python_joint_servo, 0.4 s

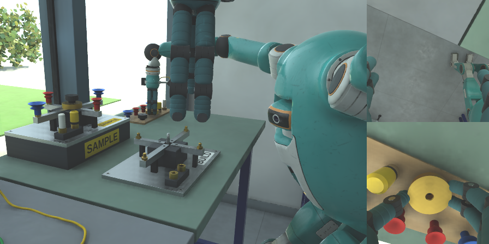R joints 99 86 -76 79 99 -82 -82, 559 -451 852, 1 0 -100, -13 99 0, 46, tips 0 -31 145, 12 33 146, -12 32 146. L joints 45 129 -9 94 127 -98 101, 392 465 1088, 0 0 -100, 0 -100 0, 126, tips 0 75 145, 12 -74 147, -12 -74 147. Torso joints 384. Base. Camera 390 827 1150, 3 -96 -26, -100 -4 3
right.servo_j([1.725, 1.495, -1.334, 1.372, 1.736, -1.433, -1.423])
right.gripper.move(0.046)
right.move_thumb(0.000, -0.031, 0.145)
right.move_index(0.012, 0.033, 0.146)
right.move_middle(-0.012, 0.032, 0.146)
left.servo_j([0.790, 2.255, -0.149, 1.648, 2.224, -1.707, 1.762])
left.gripper.move(0.126)
left.move_thumb(0.000, 0.075, 0.145)
left.move_index(0.012, -0.074, 0.147)
left.move_middle(-0.012, -0.074, 0.147)
torso.move(0.384)
base.move(0.000, 0.000, 0.000)

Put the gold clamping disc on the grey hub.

right.servo_j([1.756, 1.506, -1.314, 1.370, 1.740, -1.484, -1.424])
right.gripper.move(0.032)
right.move_thumb(0.000, 0.002, 0.132)
right.move_index(0.012, 0.005, 0.138)
right.move_middle(-0.012, 0.004, 0.138)
left.servo_j([0.792, 2.255, -0.150, 1.648, 2.224, -1.707, 1.762])
